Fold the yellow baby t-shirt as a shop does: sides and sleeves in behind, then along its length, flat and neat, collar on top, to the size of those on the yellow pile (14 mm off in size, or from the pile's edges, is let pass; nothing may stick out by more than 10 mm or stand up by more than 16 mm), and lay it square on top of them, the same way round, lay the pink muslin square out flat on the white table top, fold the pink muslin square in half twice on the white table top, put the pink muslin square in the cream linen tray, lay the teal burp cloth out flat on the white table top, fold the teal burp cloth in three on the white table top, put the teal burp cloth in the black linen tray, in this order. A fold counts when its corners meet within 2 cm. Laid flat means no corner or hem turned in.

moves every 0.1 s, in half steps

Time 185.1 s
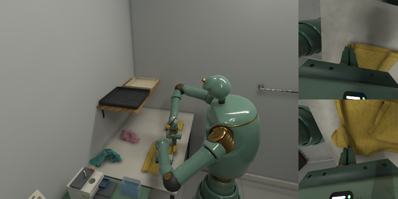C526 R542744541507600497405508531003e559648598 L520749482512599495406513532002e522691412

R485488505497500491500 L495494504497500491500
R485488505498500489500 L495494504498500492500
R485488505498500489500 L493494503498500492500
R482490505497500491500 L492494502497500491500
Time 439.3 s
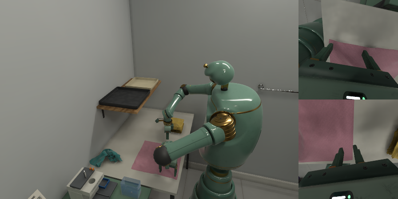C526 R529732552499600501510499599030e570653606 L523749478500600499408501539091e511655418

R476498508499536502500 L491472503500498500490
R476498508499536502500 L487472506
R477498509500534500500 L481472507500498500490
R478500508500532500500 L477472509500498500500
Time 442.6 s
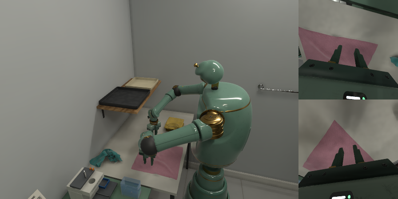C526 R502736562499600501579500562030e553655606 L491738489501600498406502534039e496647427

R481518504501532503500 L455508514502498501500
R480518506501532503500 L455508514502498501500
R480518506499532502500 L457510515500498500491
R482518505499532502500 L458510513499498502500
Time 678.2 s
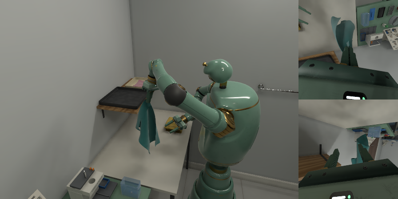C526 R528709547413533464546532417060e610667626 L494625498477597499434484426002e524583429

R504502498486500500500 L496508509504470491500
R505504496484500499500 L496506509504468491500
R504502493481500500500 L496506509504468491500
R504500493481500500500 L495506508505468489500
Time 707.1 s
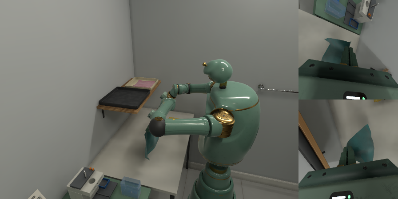C526 R515675573444579524575561476002e579656619 L491675496439577483422444526002e506626434

hold
hold
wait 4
L501498498
R502500501 L500498496
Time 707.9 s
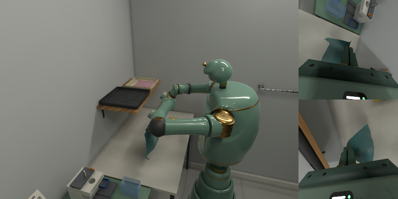C526 R515675573444579524575561476002e579656619 L491675495439577483422444526002e506626434

R502500504
R502498504 L500500496
R502498504
L500500496
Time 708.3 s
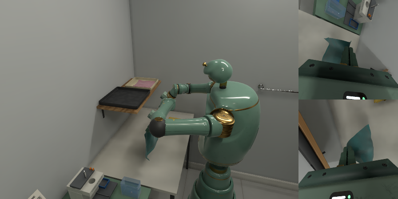C526 R516675574444579524575561476002e580656620 L491675495439577483422444526002e507626433

R501498503 L499498494
R502498504
L499498497
R502500504 L499500497
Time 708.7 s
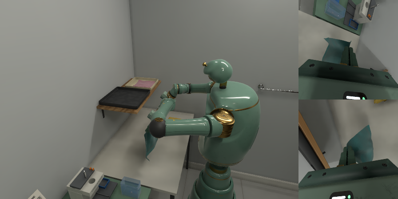C526 R516675574444579524575561476002e581656620 L490675494439577483421444526002e507626432

L500500496
R502498504 L500500496
hold
R502500504 L499498497
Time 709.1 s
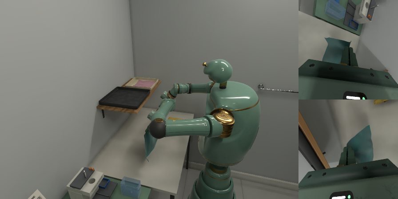C526 R516675575444579524575561476002e581656621 L490675493439577483421444526002e507626431

L500498496
R503498502 L500498496
R503498502 L498500496
L498500496
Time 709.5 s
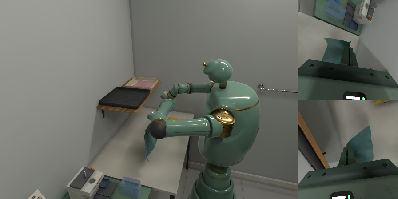C526 R516675576444579524575561476002e582656621 L490675492439577483421444526002e507626430

R501500503 L500500496
R502500504 L500498496
R502500504 L500498496
L499498497
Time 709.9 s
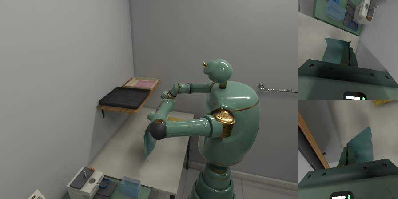C526 R517675576444579524575561476002e583656621 L490675492439577483422444526002e507627429

R502498504 L499500497
L499500497
hold
L501498498
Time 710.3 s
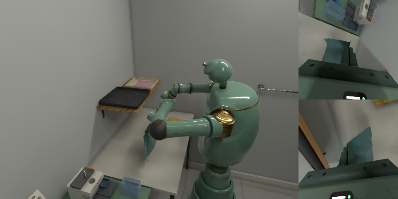C526 R517675577444579524575561476002e583656622 L490675491439577483422444526002e507627429

hold
hold
hold
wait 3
R500502500e501494503 L500502500
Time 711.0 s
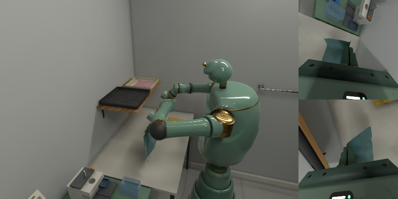C526 R517675577444579524575561476002e583656622 L490675491439577483422444526002e507627429

R500514500e500486512 L500514500e500480504
R502532501e496488517 L500532500e498466511
R502546501e494500517 L500544500e499474513
R499548502e493510515 L500548500e499486516
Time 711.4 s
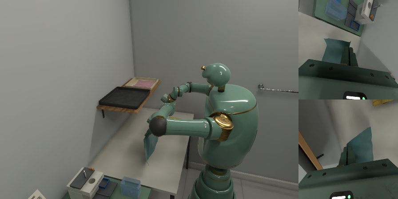C526 R517681577444579525575561476002e583655625 L489681491438577482422443526002e507623431

R500544500e492514512 L502544501e501488517
R503534499e491510511 L503532499e504486517
L503516499e507476514
R503502499e498490503 Le510472511
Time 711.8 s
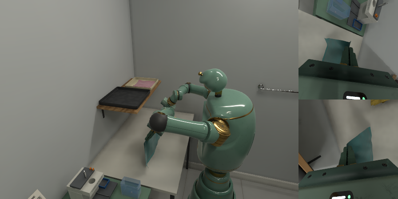C526 R516688577444579524575561476002e581657627 L489689491439577483422443526002e507619434

hold
hold
hold
hold
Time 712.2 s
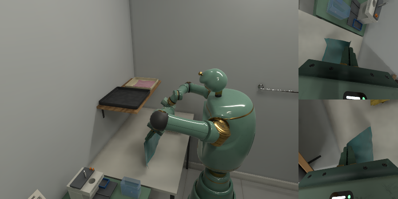C526 R517688577444579524575561476002e581656627 L489689491439577483421444526002e508617435

hold
hold
hold
hold
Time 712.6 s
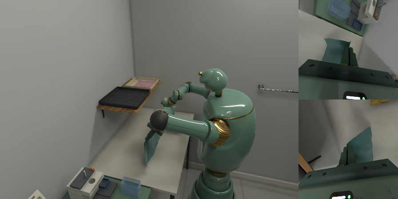C526 R517688577444579524575561476002e581656627 L489689491439577483422444526002e508617435

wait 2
L501498498
R503500499501500498500 L504498498
R509500497499500494500 L509500497498500496500
R516498494498500489500 L516500494497500491500
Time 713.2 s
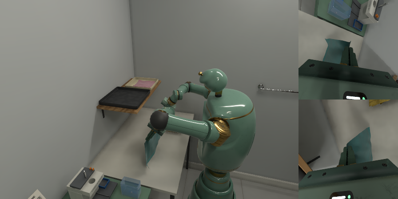C526 R518689577445580524577560475002e581655627 L490689491440578482421445526002e508617435

R520498494495500485500 L522498492497500486500
R523500494495500482500 L524498492495500485500
R526498493493500481500 L525500490494500484500
R530498491494500480500 L528500490495500482500
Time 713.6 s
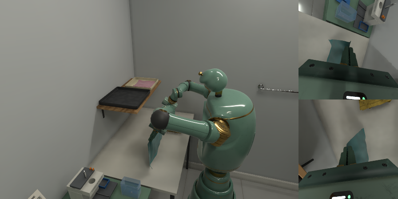C526 R523688575457588520584547473002e581652627 L496689489449584479415456528002e509616434

R533498490495500478500 L530498491495500482500
R533498490494500477500 L533498490493500481500
R533500490492500478500 L534500488493500481500
R533500490492500478500 L534502488494500480500
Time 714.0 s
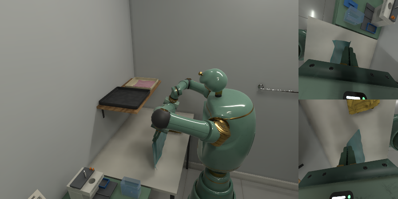C526 R530688573471594516590532472002e580648627 L503689487461589475410469530002e510614433

R534500488492500478500 L533500490494500480500
R534498488494500480500 L533500490493500481500
R533500490494500480500 L534500488493500481500
R534500491494500480500 L535500490495498482500
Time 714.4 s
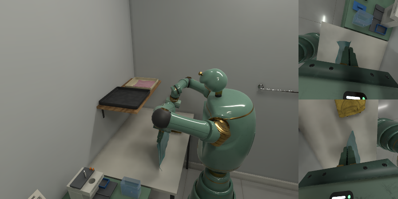C526 R537688571486598512594517470002e580644627 L510689484474592471406483531002e510613432

R536500488493500481500 L536502488495498482500
R539500487493500481500 L539502487493500481500
R539502487494500480500 L539502487494500480500
R539502487494500480500 L539500487494500480500
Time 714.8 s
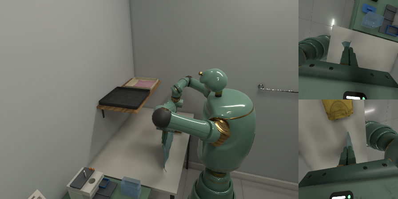C526 R544689569498600508595504470002e580642628 L517689482485593468405495531002e511612432

R539502487494500480500 L540502486493500481500
R541500488495500482500 L539502487493500481500
R538500489495500482500 L538500489495500482500e497510498
R535500490494500484500 L535500490495500482500
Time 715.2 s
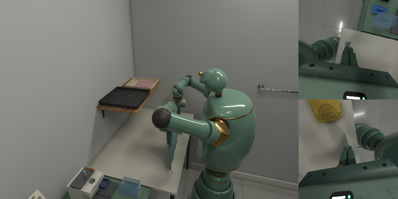C526 R552689566511599503595490470002e581641628 L525689480497593464405509531002e510613432

R530502491495500485500 L531502489495500485500
R527502491497500486500 L527502491496500488500
R527502491498500489500 L524502492496500488500
R524502492497500491500 L524502492496500488500
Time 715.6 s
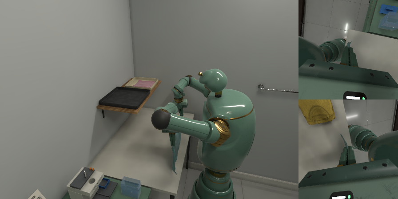C526 R559690564521598500593480470002e581641628 L531690477507592460407521531002e510614432

R523502494497500491500 L524502492497500491500
R523504494496500488500 L522504492497500491500
R522504492497500491500 L520504494497500491500
R519506493498500492500e498514499 L520504494497498491500
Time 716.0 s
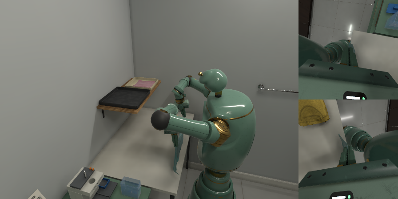C526 R563691563528596498592473471002e581642628 L536691476514590458409528530002e509615432

R516506494497500493500 L518504495498498492500
R513506494497500493500 L515506495499500494500
R509506497 L509508497
R507508497 L507508497499500497500
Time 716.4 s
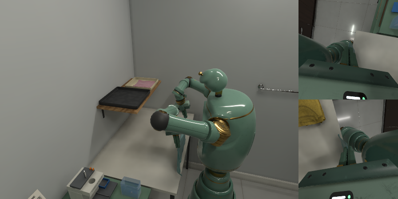C526 R565692562532595497591469471002e581644628 L538692475517589457410531529002e509617433

R503508499 L504508498
R503510499 L501510498
R502512501 L500510500
R500512500 L500512500
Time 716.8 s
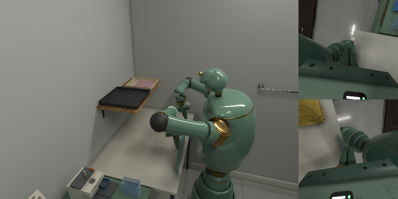C526 R566695562532595497591469471002e582646628 L539695475518589457410532529002e508618433

R501512498 L500512500
R499512497 L500514500
R497512501 L499512502
R494510501 L494512501
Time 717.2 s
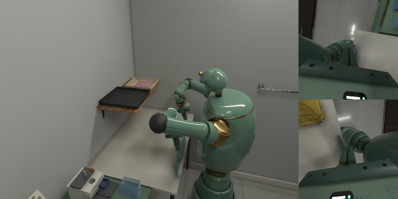C526 R565697562532595497591469471002e581648628 L538697475518589457410532529002e507621434

R491510503499500497500 L492512502
R488512504 L489512502
R485512505 L485510505
R484512506 L482512505499500497500
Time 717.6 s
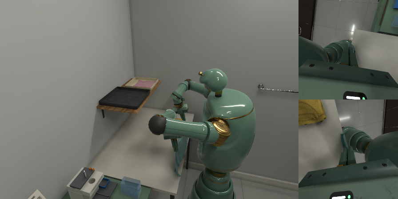C526 R563700562533594497590467472002e581650628 L536700476518589457410532529002e506623434

R484512506 L482512505
R482514505498500499500 L482514505
R480518506 L481516507
R478520508 L480520506
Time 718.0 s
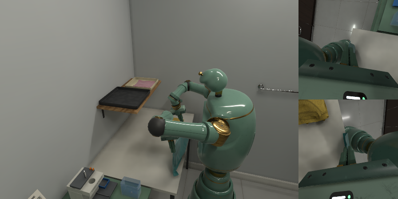C526 R559703564534594496590467472002e580652627 L532703477519588457410534529002e505626435

R476522508501500498500 L474522507
R473524509 L473524509499500497500
R471526508 L473526509
R473526509 L473526509
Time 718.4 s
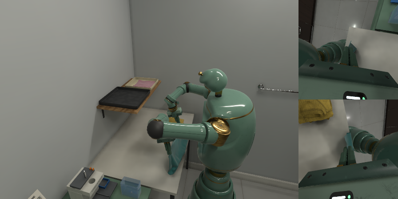C526 R552709566535594496589466472002e578655626 L525709479521588456411535529002e504630436

R476524508500500500500 L476524508
R478520508 L480520509
R484516506 L484516506500502500500
R488510504 L488512504
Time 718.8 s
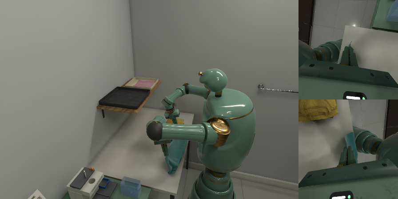C526 R548713567535594496589465472002e577658624 L521713481520588456411535529002e504634438

R494504501 L494506501
hold
hold
R502500501498500499500
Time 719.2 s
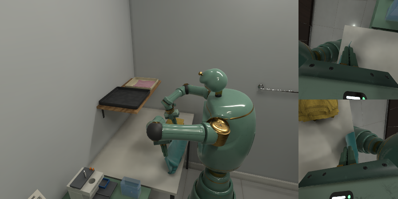C526 R547714568535594496590466472002e577659624 L520714481520588456411535529002e503635438

hold
hold
R501498498
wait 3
R506492499 L506492499
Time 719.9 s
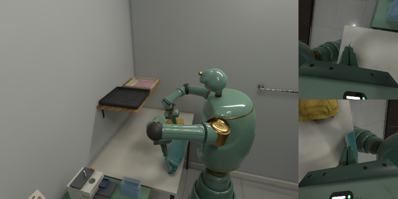C526 R547714568535593495589465472002e577659624 L520714481520588456411535529002e503635438

R512484496 L509484497
R516476494499500497500 L515476495499498497500
R518474495 L518474495
R518472495 L518472495499500497500
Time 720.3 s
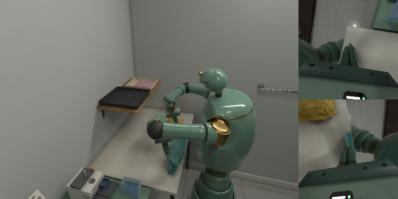C526 R550709567536593495589464472002e577656625 L523710480521587456411536529002e504632437

R520470494499500497500 L519470496
R522468492 L522468495499500497500
R522468492499500497500 L520470494498500496500
R522470492498500496500 L520472494e503486492
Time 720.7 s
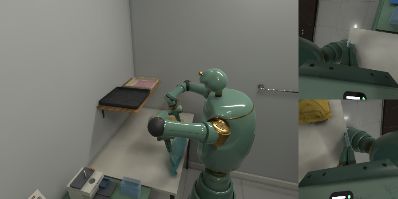C526 R554703565537593495589463472002e578651626 L527703479522587456412537529002e505627436

R522474492 L522472492498498496500
R522474492498500496500 L522472492
R520474494 L519474493498500496500
R520474494499500494500 L520474494499500494500
